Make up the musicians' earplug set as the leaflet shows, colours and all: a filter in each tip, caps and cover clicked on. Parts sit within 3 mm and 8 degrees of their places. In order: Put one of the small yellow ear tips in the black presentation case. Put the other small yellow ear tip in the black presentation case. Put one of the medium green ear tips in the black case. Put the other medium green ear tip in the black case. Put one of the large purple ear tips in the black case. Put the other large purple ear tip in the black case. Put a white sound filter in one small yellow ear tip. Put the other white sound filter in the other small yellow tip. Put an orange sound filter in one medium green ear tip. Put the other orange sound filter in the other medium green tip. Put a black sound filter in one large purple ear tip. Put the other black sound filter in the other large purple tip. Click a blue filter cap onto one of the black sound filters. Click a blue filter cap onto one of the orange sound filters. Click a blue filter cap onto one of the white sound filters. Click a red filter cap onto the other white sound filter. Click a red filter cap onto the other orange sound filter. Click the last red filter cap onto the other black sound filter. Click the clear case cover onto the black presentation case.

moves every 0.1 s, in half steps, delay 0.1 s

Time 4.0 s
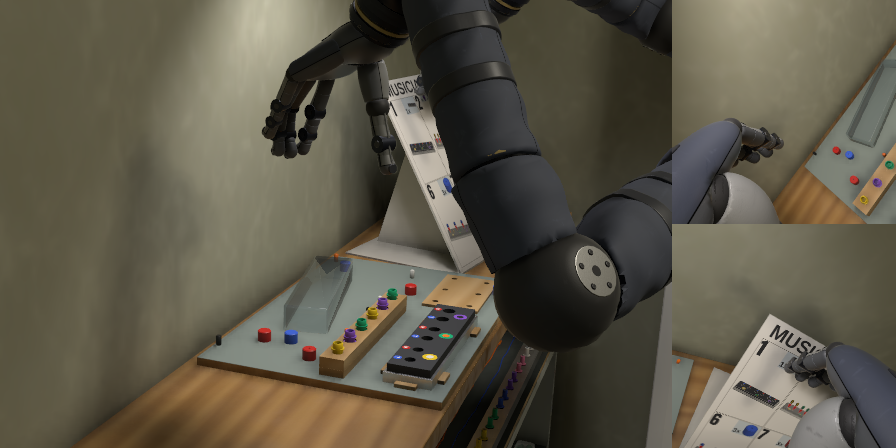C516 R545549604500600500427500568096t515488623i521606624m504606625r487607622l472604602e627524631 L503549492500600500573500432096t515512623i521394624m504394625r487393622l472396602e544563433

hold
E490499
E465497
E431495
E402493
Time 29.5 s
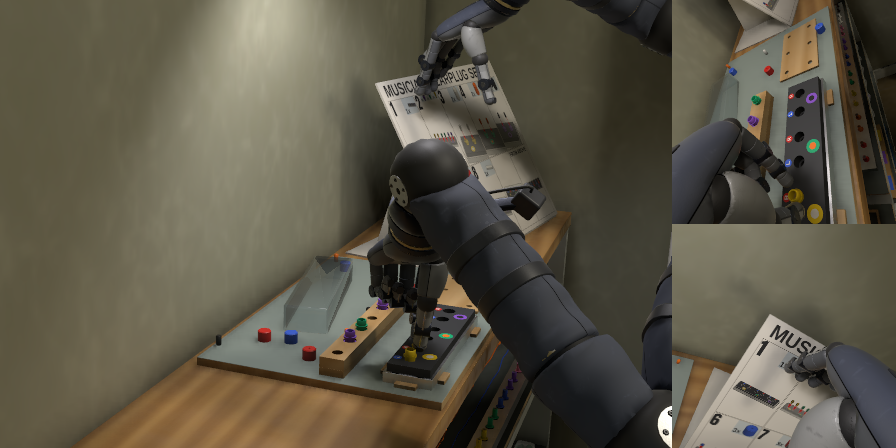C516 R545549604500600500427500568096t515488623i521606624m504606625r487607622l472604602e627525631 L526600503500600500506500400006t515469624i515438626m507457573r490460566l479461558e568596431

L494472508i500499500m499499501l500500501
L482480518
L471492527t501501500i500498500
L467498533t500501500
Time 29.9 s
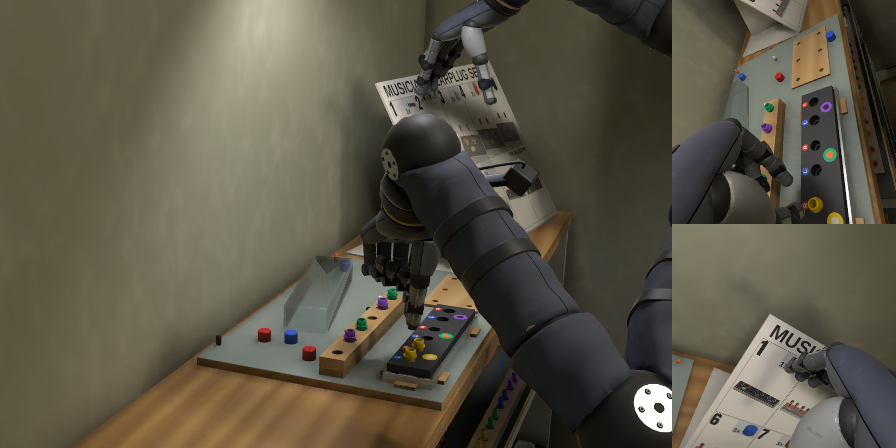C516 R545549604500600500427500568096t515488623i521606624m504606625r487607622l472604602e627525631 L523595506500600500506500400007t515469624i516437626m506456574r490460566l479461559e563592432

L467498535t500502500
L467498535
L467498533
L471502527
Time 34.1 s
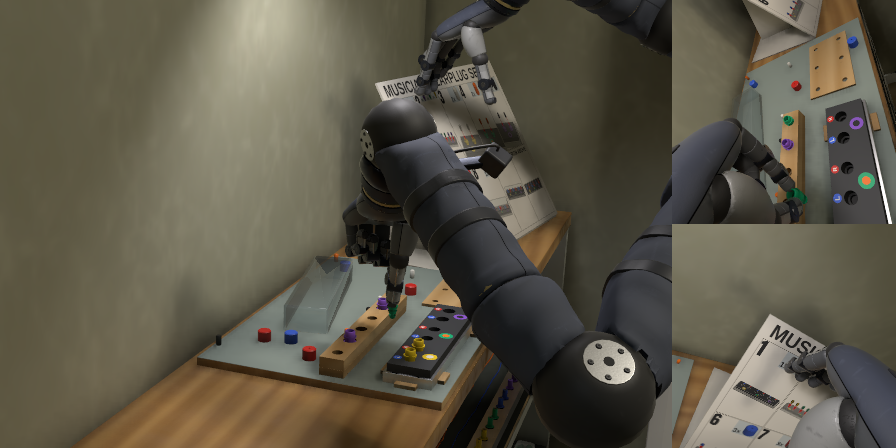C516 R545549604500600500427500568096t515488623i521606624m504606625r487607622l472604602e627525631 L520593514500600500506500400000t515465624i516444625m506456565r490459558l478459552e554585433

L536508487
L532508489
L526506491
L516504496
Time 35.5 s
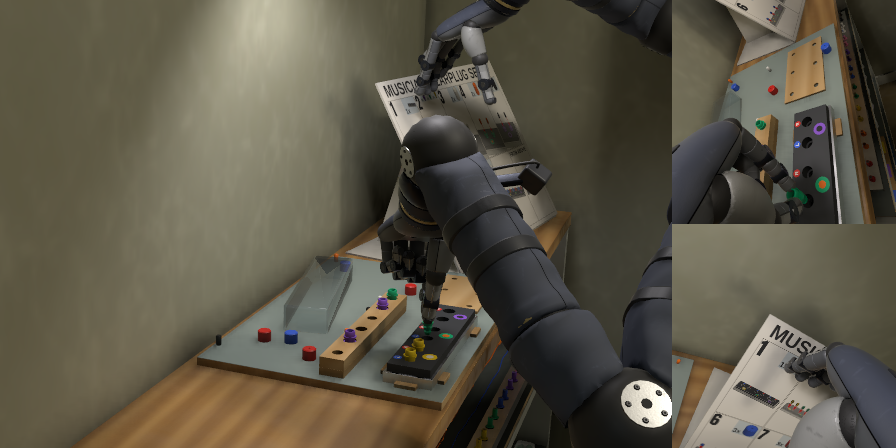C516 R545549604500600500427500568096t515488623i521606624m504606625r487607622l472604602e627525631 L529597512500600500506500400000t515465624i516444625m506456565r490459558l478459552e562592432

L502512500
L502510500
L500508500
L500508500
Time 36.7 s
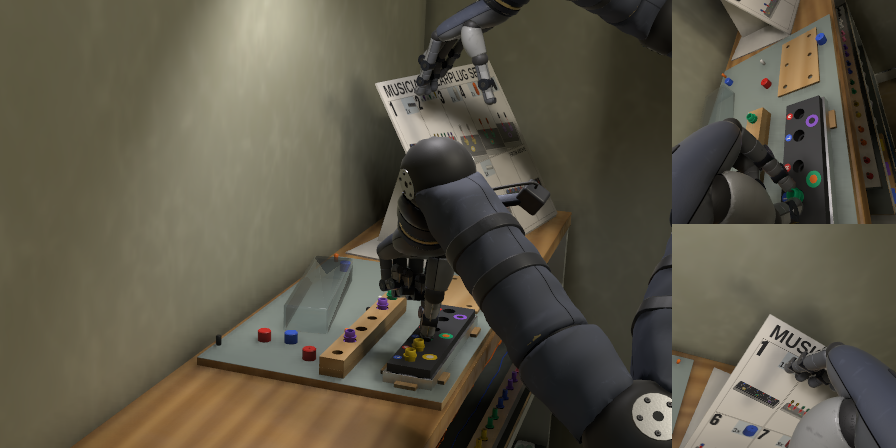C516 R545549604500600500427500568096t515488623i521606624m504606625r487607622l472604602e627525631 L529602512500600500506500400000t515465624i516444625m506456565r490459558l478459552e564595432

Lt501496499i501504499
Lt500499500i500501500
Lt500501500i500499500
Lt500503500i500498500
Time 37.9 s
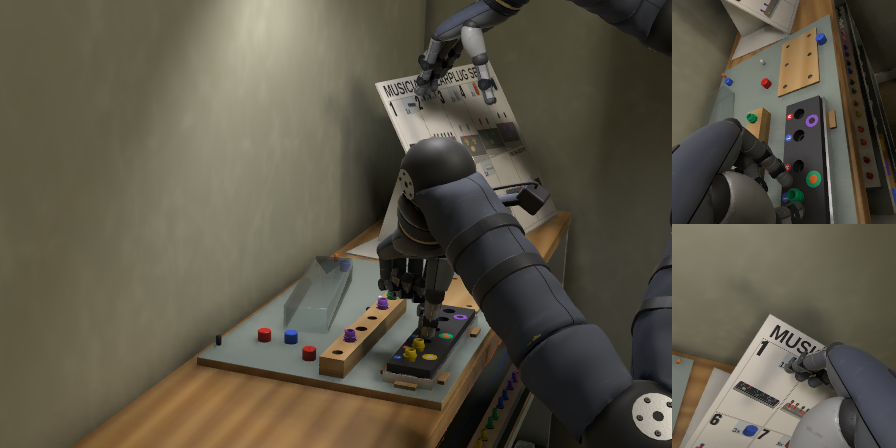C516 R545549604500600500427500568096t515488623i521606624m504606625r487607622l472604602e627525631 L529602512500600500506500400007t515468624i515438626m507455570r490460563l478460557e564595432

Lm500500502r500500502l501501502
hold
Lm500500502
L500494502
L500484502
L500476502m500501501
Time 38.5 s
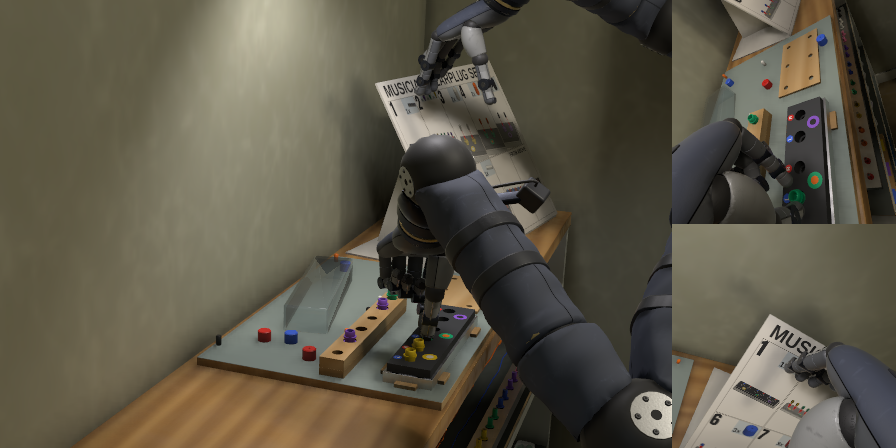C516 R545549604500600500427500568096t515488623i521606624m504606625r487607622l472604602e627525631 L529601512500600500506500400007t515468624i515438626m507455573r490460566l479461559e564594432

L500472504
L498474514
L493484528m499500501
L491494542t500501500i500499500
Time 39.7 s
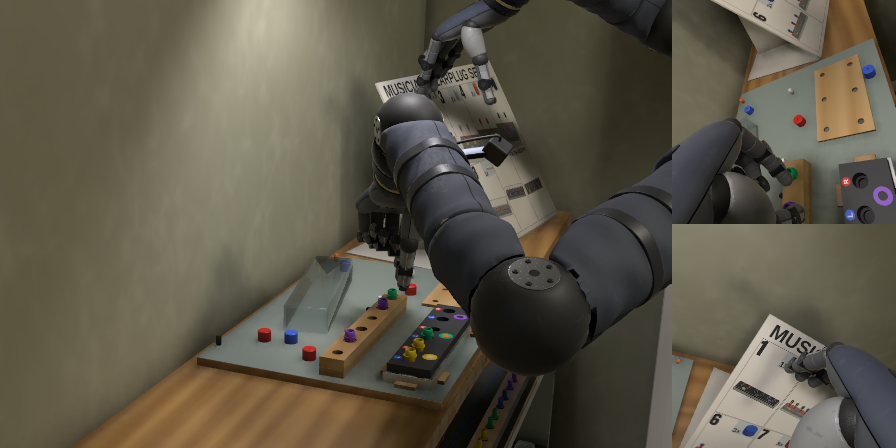C516 R545549604500600500427500568096t515488623i521606624m504606625r487607622l472604602e627524631 L523595537500600499506499400009t515470624i516437626m506456574r490460566l479461559e541571439

L493502538
L495508528
L496516514
L500516504
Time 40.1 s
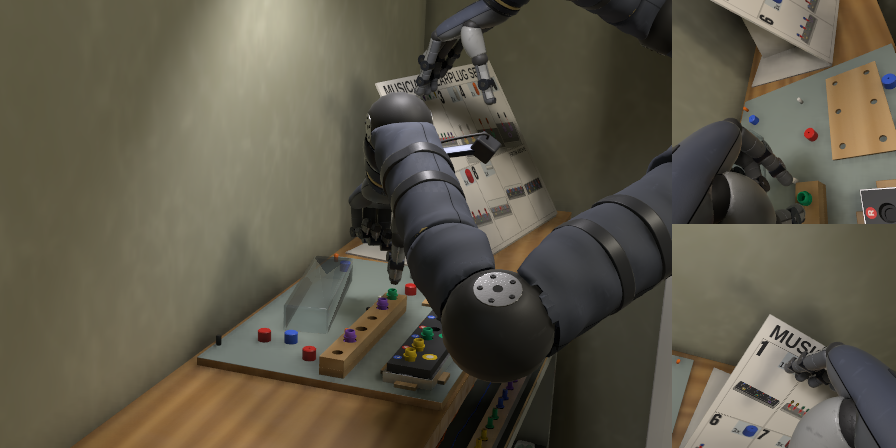C516 R545549604500600500427500568096t515488623i521606624m504606625r487607622l472604602e627524631 L521596544500600500506500400009t515470624i516437626m506456574r490460566l479461559e537577448

L500508500
hold
hold
L500504500
L500508500
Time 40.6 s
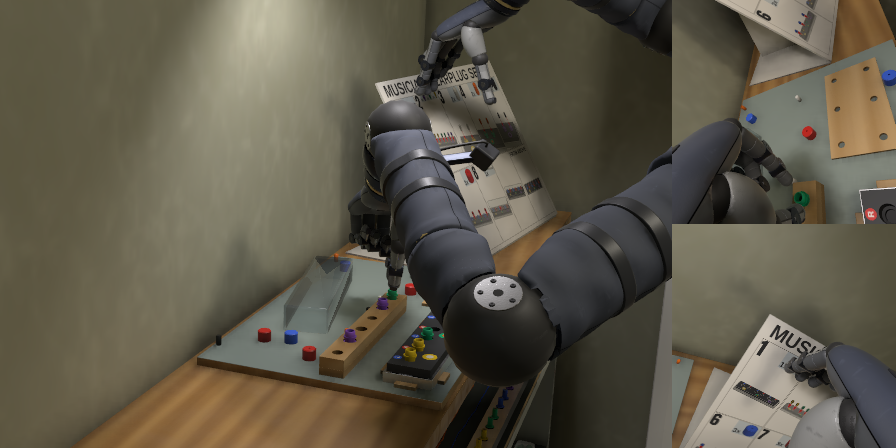C516 R545549604500600500427500568096t515488623i521606624m504606625r487607622l472604602e627524631 L521598544500600500506500400009t515470624i516437626m506456574r490460566l479461559e537578448

L500512500
L500512500
L500512500
L500510500
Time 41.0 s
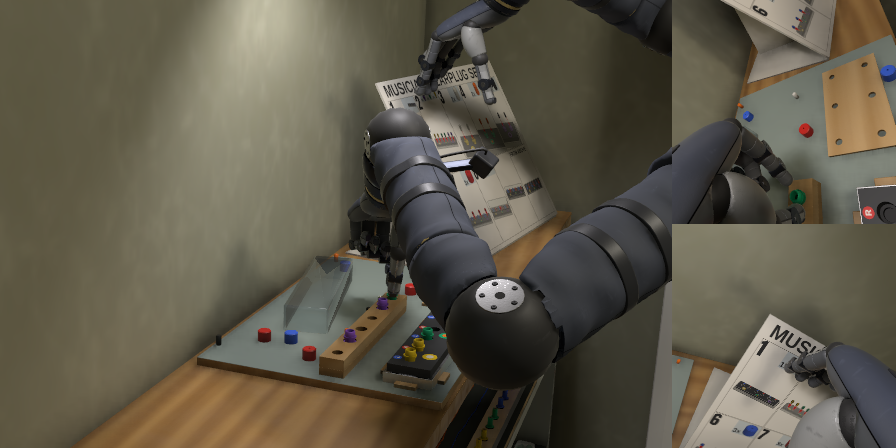C516 R545549604500600500427500568096t515488623i521606624m504606625r487607622l472604602e627524631 L521600544500600500506500400009t515470624i516437626m506456574r490460566l479461559e538579448

L500506500
hold
hold
Lt500496500i500505500
Lt500495500
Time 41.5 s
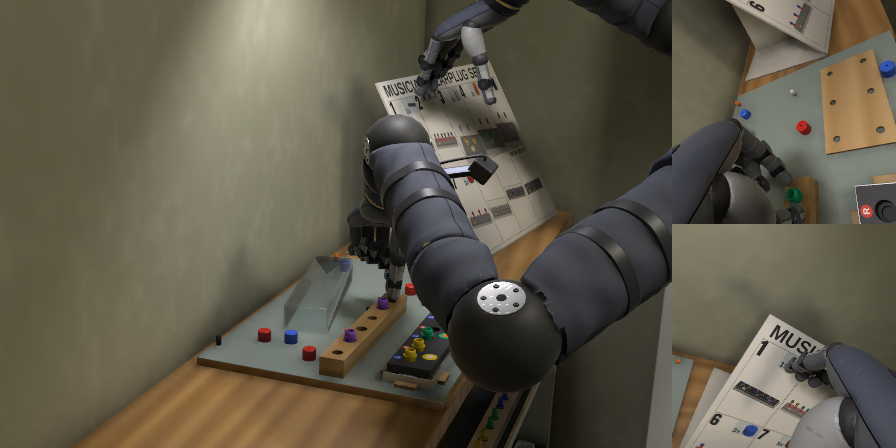C516 R545549604500600500427500568096t515488623i521606624m504606625r487607622l472604602e627524631 L521602544500600500506500400009t515470624i516437626m506456574r490460566l479461559e538579448

Li500506500
Lt500496500i501506500
Lt500496500i501506500
Lt500498500i500503499
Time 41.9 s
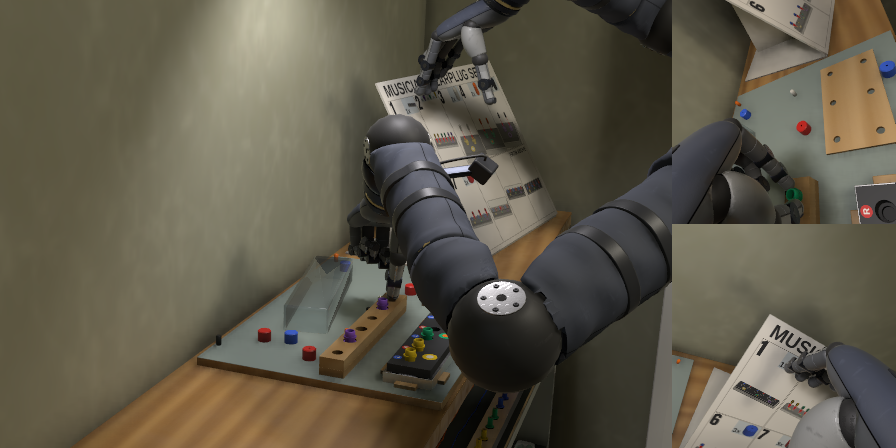C516 R545549604500600500427500568096t515488623i521606624m504606625r487607622l472604602e627524631 L521602544500600500506500400002t515466624i516442626m506456574r490460566l479461559e538579448

Lt501494498i501507497m501500498r500500499l500500499
Lt501493497i501507496m501500497r500500497l500500497
Lt501490497i501509497
Lt501491498m500500497r500500497
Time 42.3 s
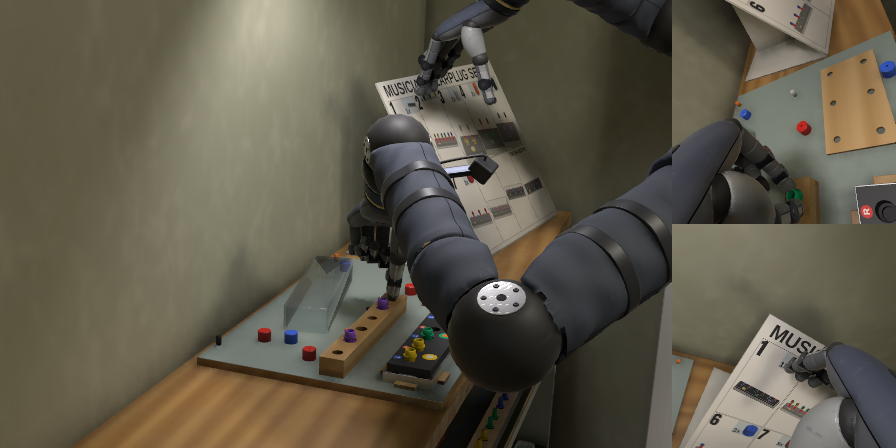C516 R545549604500600500427500568096t515488623i521606624m504606625r487607622l472604602e627524631 L521602544500600500506500400000t515465624i516444625m506456573r490460565l479461558e538579448

Lm500500497r500500497l501499498
Lm500500497l501499498
Lm500500497r500500497l500499498
L500498500
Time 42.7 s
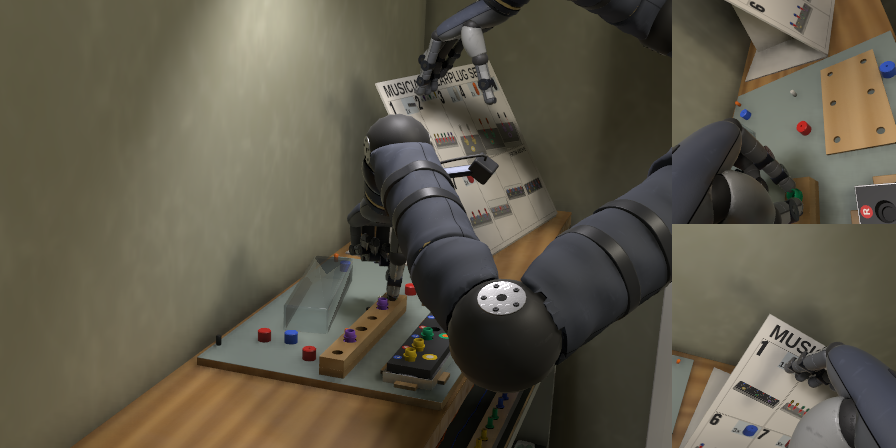C516 R545549604500600500427500568096t515488623i521606624m504606625r487607622l472604602e627524631 L521601544500600500506500400000t515465625i516444626m507456569r490460561l479460555e538579448

L500492500m500500497r500499498l500499498
L500482500
L500474500
L502470498m500500498r499499499
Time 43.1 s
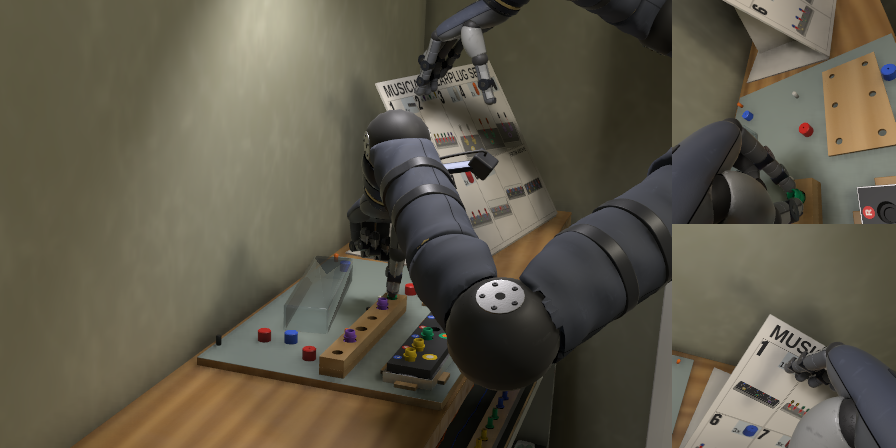C516 R545549604500600500427500568096t515488623i521606624m504606625r487607622l472604602e627524631 L521600544500600500506500400000t515465625i516444626m507456566r490459559l479459553e538578448

L504472492
L508478482
L513488470
L517494462
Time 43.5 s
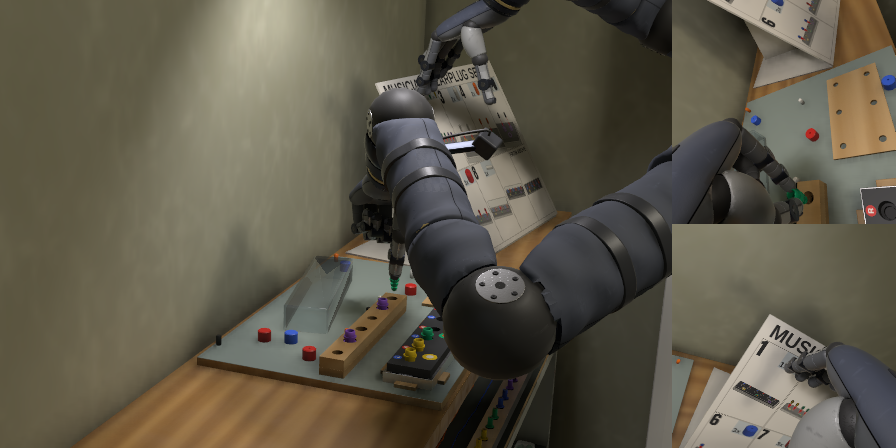C516 R545549604500600500427500568096t515488623i521606624m504606625r487607622l472604602e627524631 L522594542500600500506500400000t515465625i516444626m507456564r490458558l479459553e537575447

L517498460
L517500460
L519500460
L519502460
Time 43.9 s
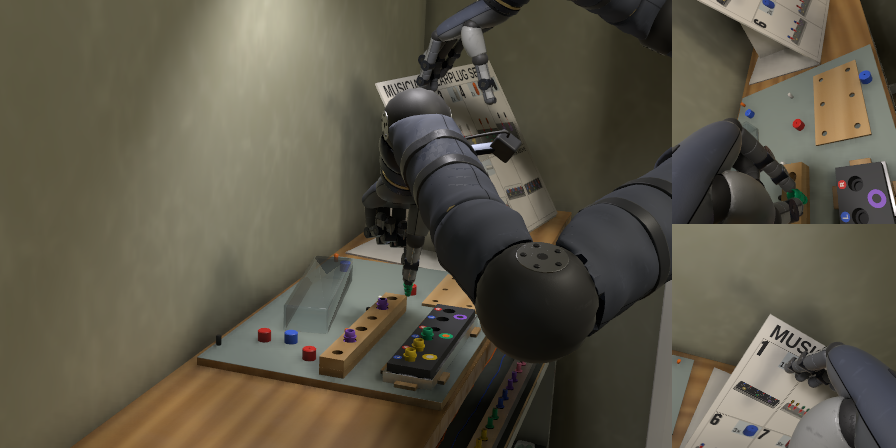C516 R545549604500600500427500568096t515488623i521606624m504606625r487607622l472604602e627524631 L525593534500600500506500400000t515465625i516444626m507456564r490458558l479459553e543566435

L517506460
L515506462
L513506466
L513506470
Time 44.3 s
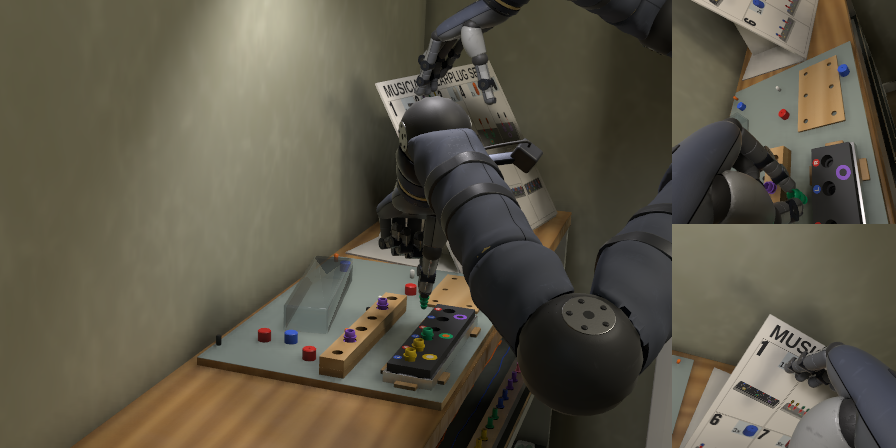C516 R545549604500600500427500568096t515488623i521606624m504606625r487607622l472604602e627524631 L529594525500600501506501400000t515465625i516444626m507456564r490458558l479459553e551578432

L511504474
L508504478
L504504488
hold
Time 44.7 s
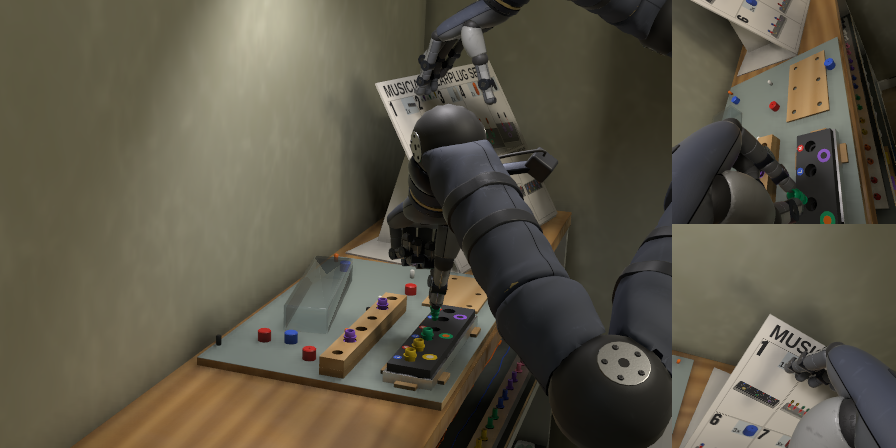C516 R545549604500600500427500568096t515488623i521606624m504606625r487607622l472604602e627524631 L532595519500600500506500400000t515465625i516444626m507456564r490458558l479459553e557585431

hold
hold
hold
hold
L500504504
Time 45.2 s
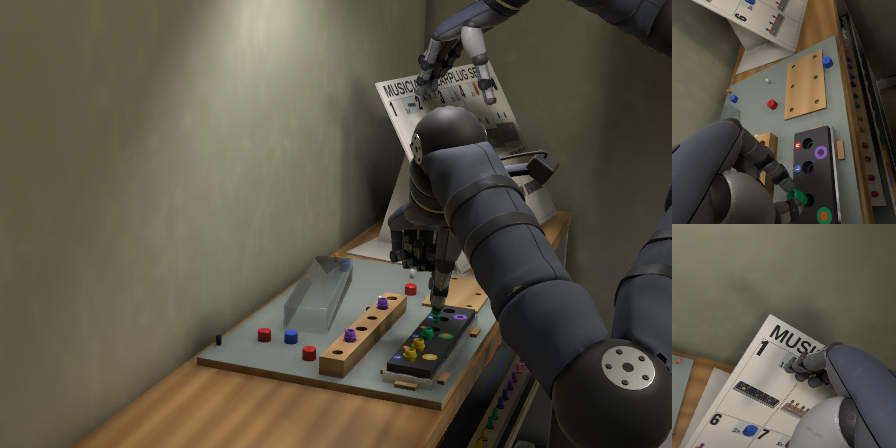C516 R545549604500600500427500568096t515488623i521606624m504606625r487607622l472604602e627524631 L532595518500600500506500400000t515465625i516444626m507456564r490458558l479459553e557585431

L500508504
L500510502
L500512500
L500512500
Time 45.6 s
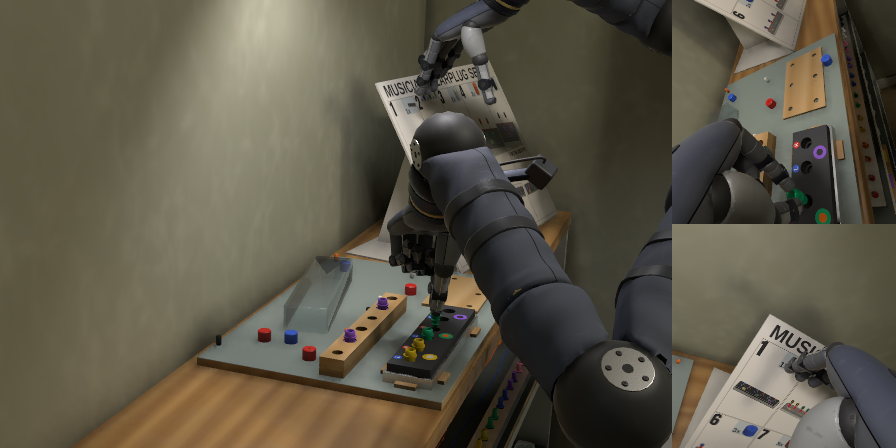C516 R545549604500600500427500568096t515488623i521606624m504606625r487607622l472604602e627524631 L532597519500600500506500400000t515465625i516444626m507456564r490458558l479459553e558585431

L500512500
L500510500
L500508500
L500508500
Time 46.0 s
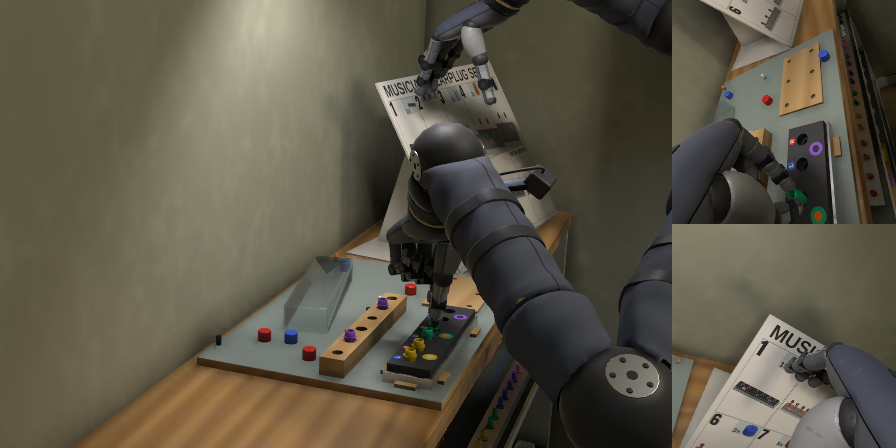C516 R545549604500600500427500568096t515488623i521606624m504606625r487607622l472604602e627524631 L532599519500600500506500400000t515465625i516444626m507456564r490458558l479459553e559587431

L500508500
L502506500
L502504500
L500502500
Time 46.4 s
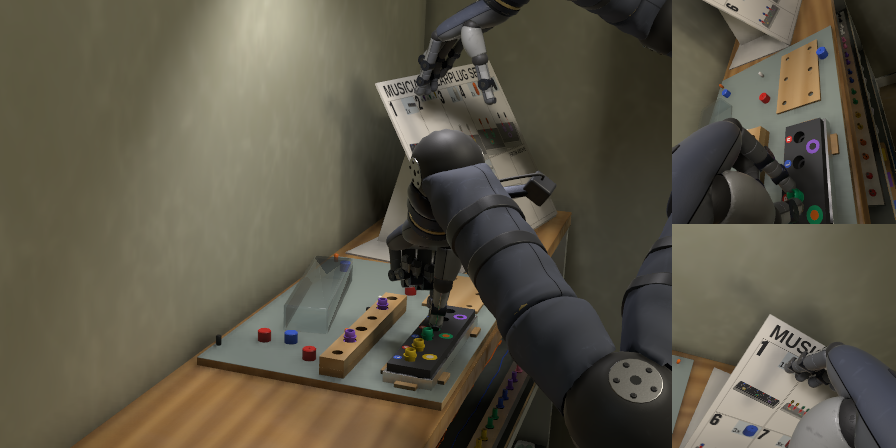C516 R545549604500600500427500568096t515488623i521606624m504606625r487607622l472604602e627524631 L532601519500600500506500400000t515465625i516444626m507456564r490458558l479459553e560588431

L500502500
hold
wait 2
Lt501496499i501504499
Lt499500500i500501500
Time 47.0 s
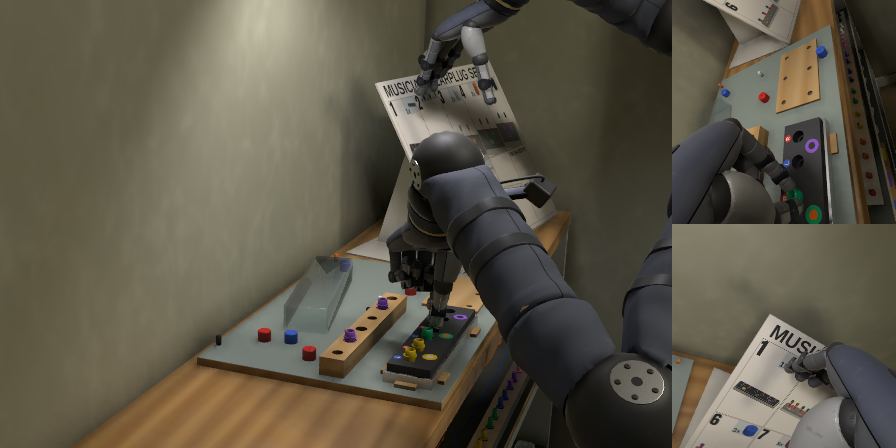C516 R545549604500600500427500568096t515488623i521606624m504606625r487607622l472604602e627524631 L532601519500600500506500400000t515465625i516444626m507456564r490458558l479459553e560588431

Lt500502500i500499500
Lt500503500i500497500
Lt500504500i499496500
Lt500504500i499494500m500500502r500500502l500500502
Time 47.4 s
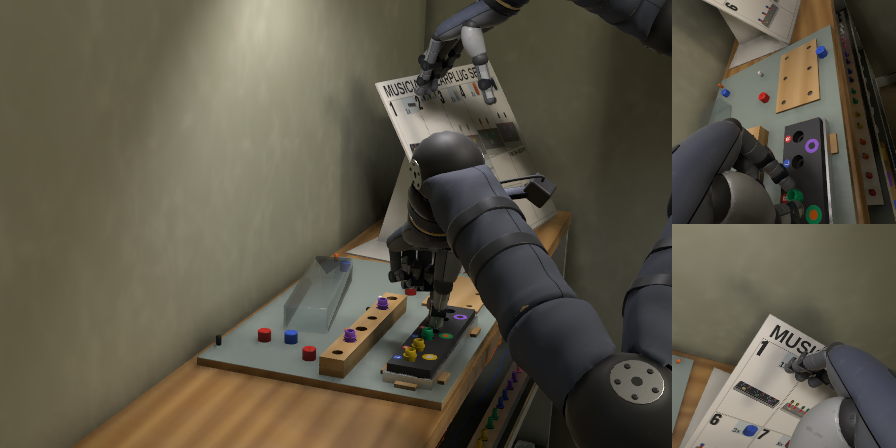C516 R545549604500600500427500568096t515488623i521606624m504606625r487607622l472604602e627524631 L532601519500600500506500400003t515467625i516443626m507456564r490458558l479459553e560588431

Lt500501500i499496500r500501504l500501504
Lm500501507
Lm500500505r500500504l500500503
Lr500499503l500500502
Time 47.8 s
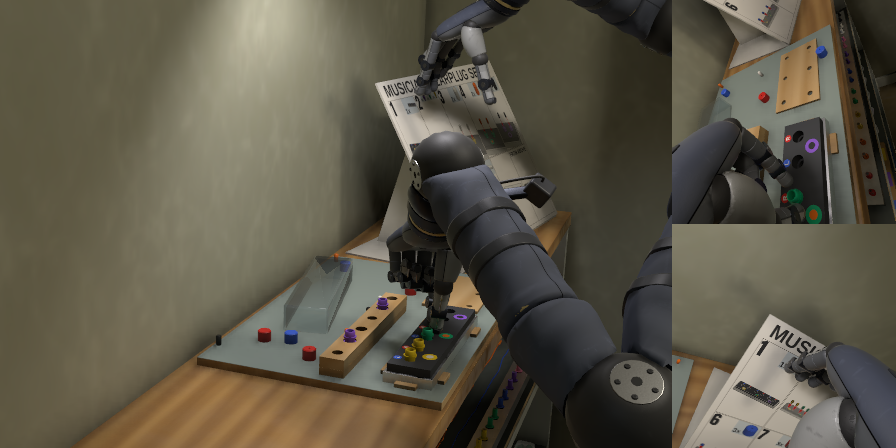C516 R545549604500600500427500568096t515488623i521606624m504606625r487607622l472604602e627524631 L532601519500600500506500400008t515470625i515437626m507456567r490459561l479460556e560588431

Lm499500502r500500502
Li500501499m499500502r500500502l500500501
Ll500501501
Lm500500502
Lm500500502r500501501
L500494500l501500501
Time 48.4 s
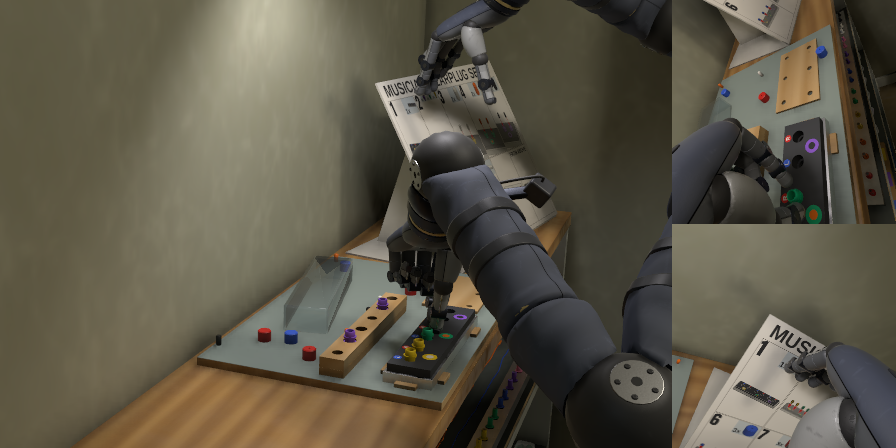C516 R545549604500600500427500568096t515488623i521606624m504606625r487607622l472604602e627524631 L532601519500600500506500400007t515469625i515438625m506456572r490459565l478461559e560588431

L500484500
L500476500
L496470498
L486476494
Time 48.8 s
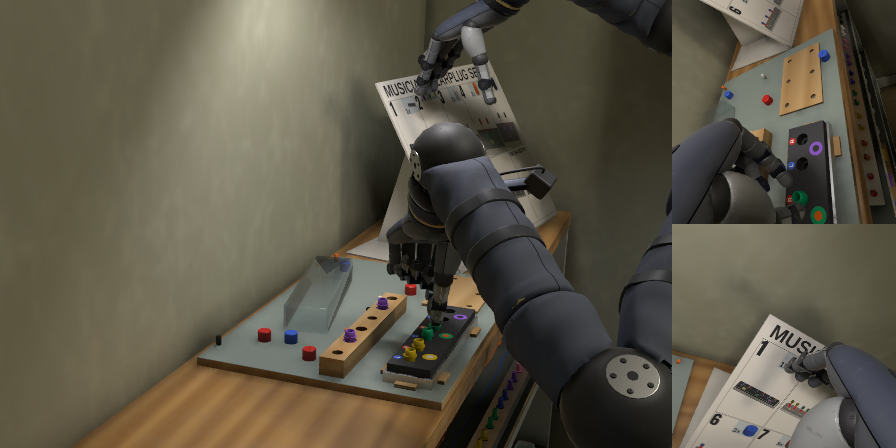C516 R545549604500600500427500568096t515488623i521606624m504606625r487607622l472604602e627524631 L532598519500600500506500400007t515469625i515438625m506456574r490460566l479461559e559587431

L472488489
L460494485t500501499i500499500
L454496483
L452498481i500498500
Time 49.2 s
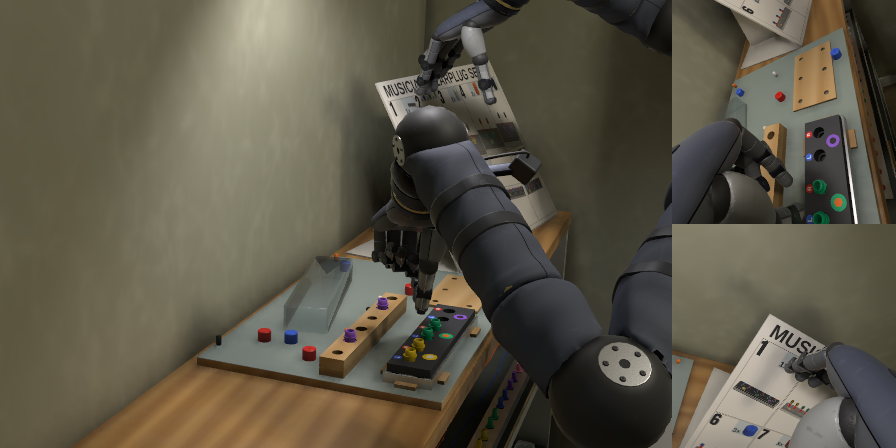C516 R545549604500600500427500568096t515488623i521606624m504606625r487607622l472604602e627524631 L526595517500600500506500400007t515469625i515438625m506456574r490460566l479461559e556584431

L452500479t500501500
L454500479
L456498481
L460500485
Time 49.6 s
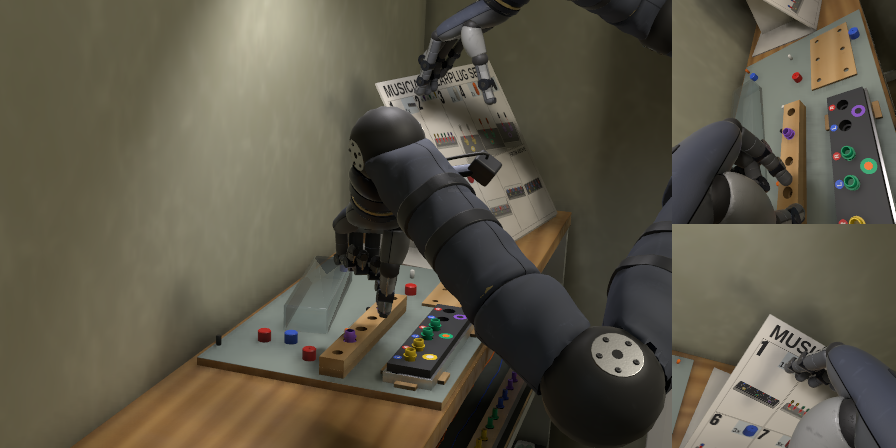C516 R545549604500600500427500568096t515488623i521606624m504606625r487607622l472604602e627524631 L515595512500600500506500400009t515470624i516436625m506456574r490460566l479461559e555582431

L466504487
L478510490
L490516494
L496514498
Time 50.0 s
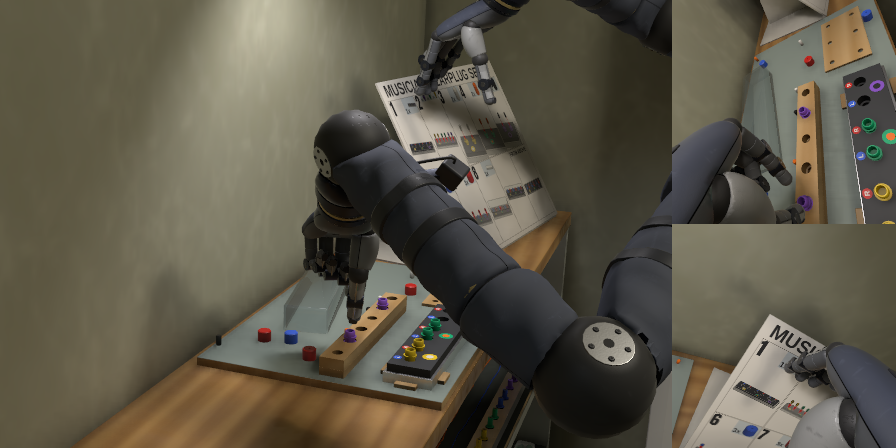C516 R545549604500600500427500568096t515488623i521606624m504606625r487607622l472604602e627524631 L508596509500600500506500400009t515470624i516436625m506456574r490460566l479461559e553581432

L500506500
hold
hold
hold
L500506500
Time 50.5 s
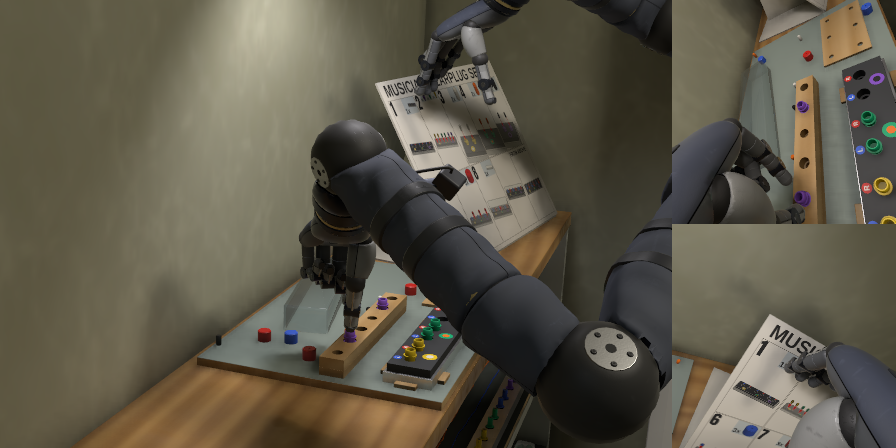C516 R545549604500600500427500568096t515488623i521606624m504606625r487607622l472604602e627524631 L507598509500600500506500400009t515470624i516436625m506456574r490460566l479461559e554582432

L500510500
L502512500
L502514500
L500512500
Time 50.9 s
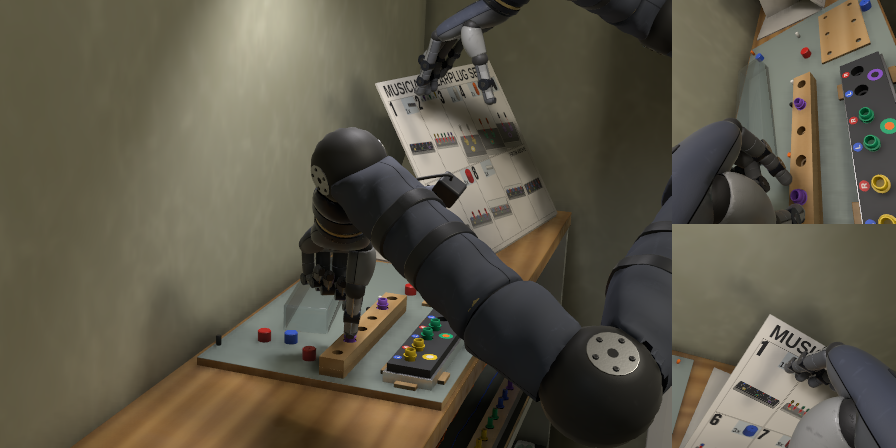C516 R545549604500600500427500568096t515488623i521606624m504606625r487607622l472604602e627524631 L507600509500600500506500400009t515470624i516436625m506456574r490460566l479461559e554583432

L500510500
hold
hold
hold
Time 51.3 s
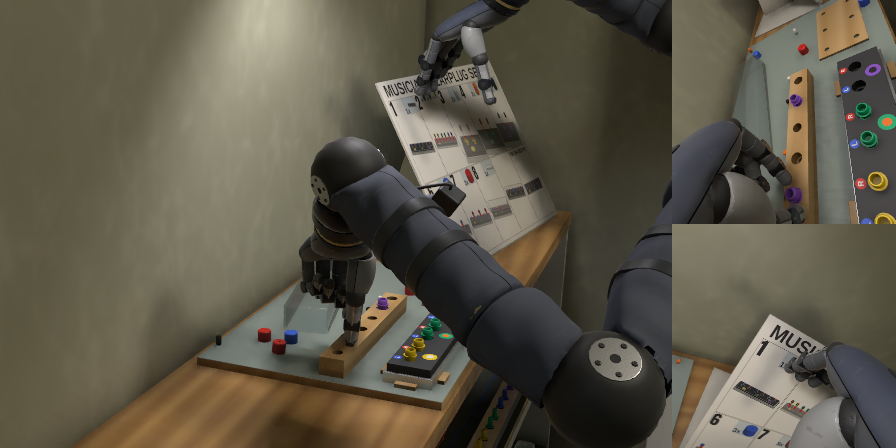C516 R545549604500600500427500568096t515488623i521606624m504606625r487607622l472604602e627524631 L507602509500600500506500400009t515470624i516436625m506456574r490460566l479461559e555584432

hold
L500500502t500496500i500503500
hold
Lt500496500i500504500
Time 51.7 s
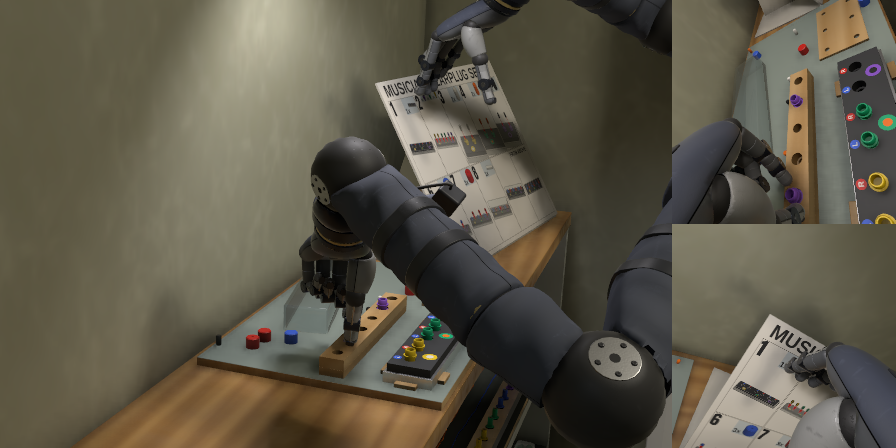C516 R545549604500600500427500568096t515488623i521606624m504606625r487607622l472604602e627524631 L507602509500600500506500400007t515469624i516438625m506456574r490460566l479461559e555584432

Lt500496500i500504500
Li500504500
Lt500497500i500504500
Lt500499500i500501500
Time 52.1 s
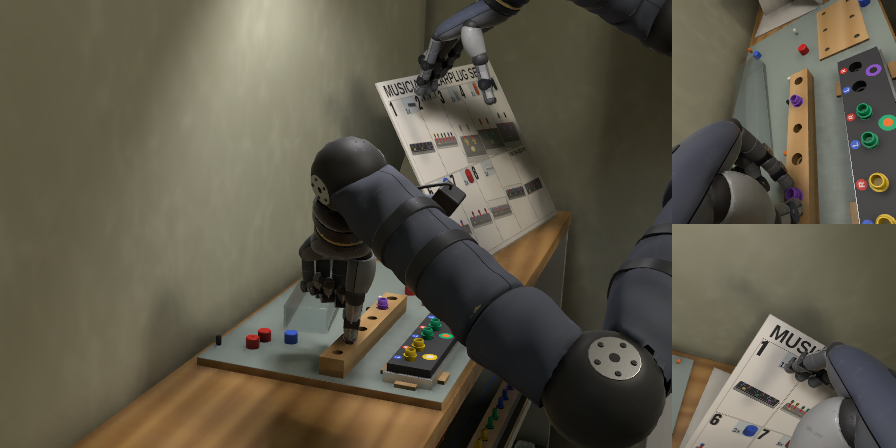C516 R545549604500600500427500568096t515488623i521606624m504606625r487607622l472604602e627524631 L507602509500600500506500400001t515465624i516441625m506456574r490460566l479461559e555584432

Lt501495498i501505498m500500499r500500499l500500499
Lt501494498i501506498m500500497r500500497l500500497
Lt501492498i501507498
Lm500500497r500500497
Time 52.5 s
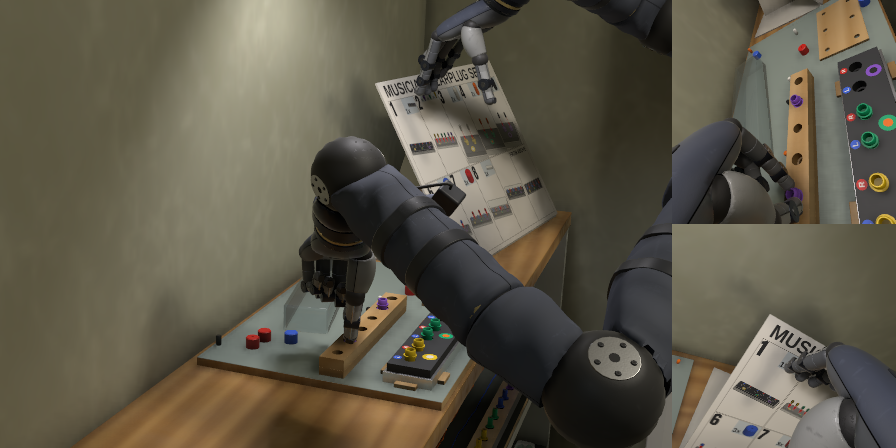C516 R545549604500600500427500568096t515488623i521606624m504606625r487607622l472604602e627524631 L507602509500600500506500400000t515464624i516443625m506456572r490460564l479460558e555584432

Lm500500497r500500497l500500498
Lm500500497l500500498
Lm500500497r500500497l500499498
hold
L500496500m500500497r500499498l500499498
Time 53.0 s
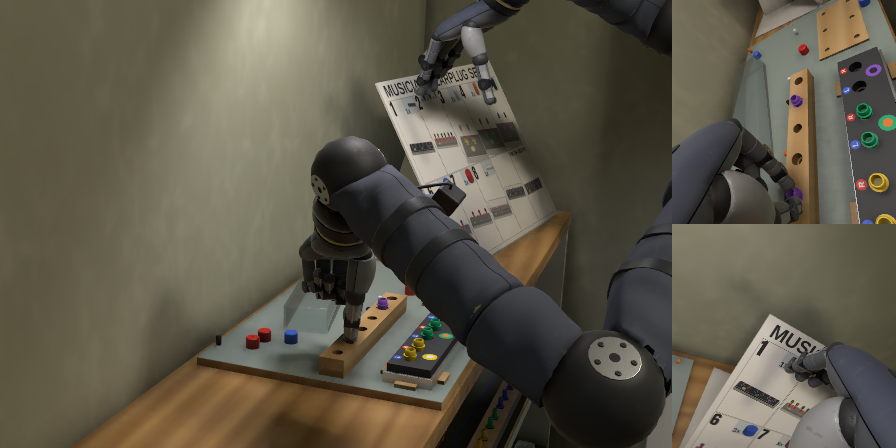C516 R545549604500600500427500568096t515488623i521606624m504606625r487607622l472604602e627524631 L507602509500600500506500400000t515464624i516443625m506456569r490460561l479460555e555584432

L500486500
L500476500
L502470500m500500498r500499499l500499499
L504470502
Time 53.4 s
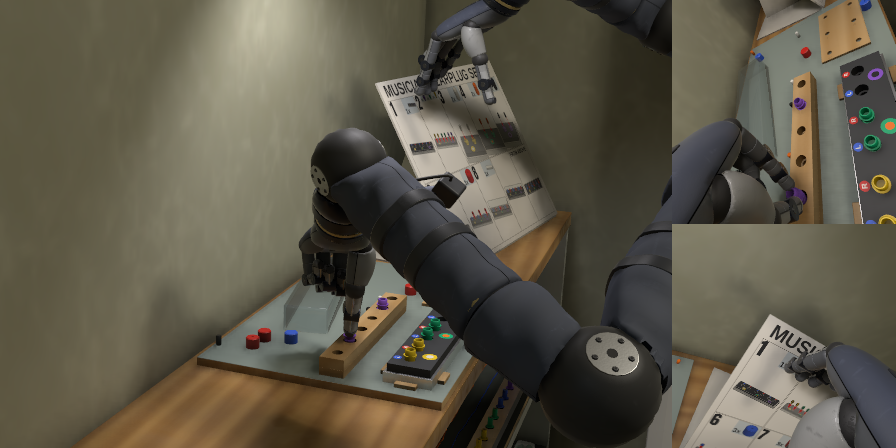C516 R545549604500600500427500568096t515488623i521606624m504606625r487607622l472604602e627524631 L507599509500600500506500400000t515464624i516443625m506456566r490459559l478459553e554582432

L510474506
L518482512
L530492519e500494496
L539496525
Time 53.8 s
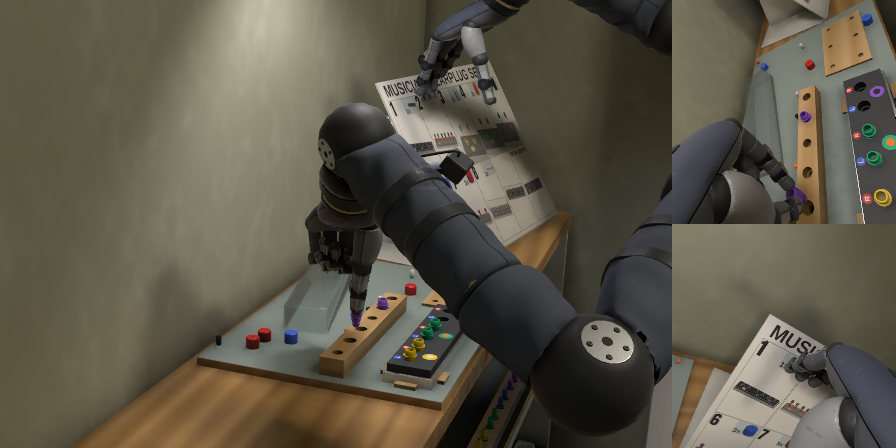C516 R545549604500600500427500568096t515488623i521606624m504606625r487607622l472604602e627524631 L509593510500600500506500400000t515464624i516443625m506455564r490459558l478458552e553580432

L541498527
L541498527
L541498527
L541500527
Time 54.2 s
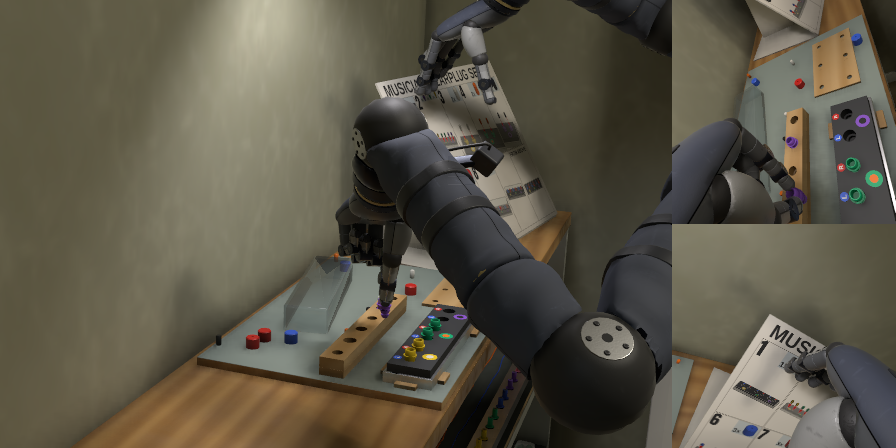C516 R545549604500600500427500568096t515488623i521606624m504606625r487607622l472604602e627525631 L518593516500600500506500400000t515464624i516443625m506456564r490459558l478458552e553580431

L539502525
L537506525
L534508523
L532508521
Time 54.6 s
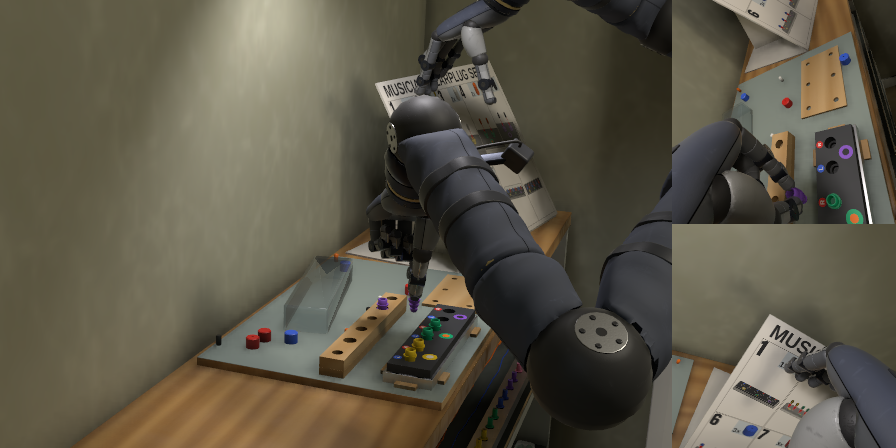C516 R545549604500600500427500568096t515488623i521606624m504606625r487607622l472604602e627525631 L527593522500600500506500400000t515464624i516443625m506456564r490459558l478458552e552579432

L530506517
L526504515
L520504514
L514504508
